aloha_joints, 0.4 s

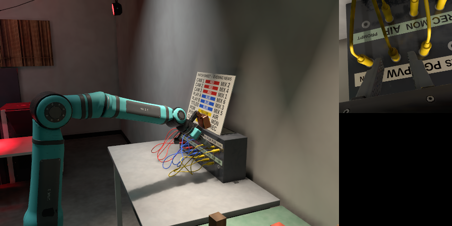R joints -27 2 103 -24 30 32, 769 308 177, 73 14 -67, -20 98 -1, 38. Camera 386 -944 604, 15 97 -20, 99 -16 -1
[-0.469, 0.038, 1.803, -0.423, 0.520, 0.554, 0.35]

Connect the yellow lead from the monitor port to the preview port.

[-0.589, -0.092, 1.889, -0.569, 0.580, 0.748, 0.71]
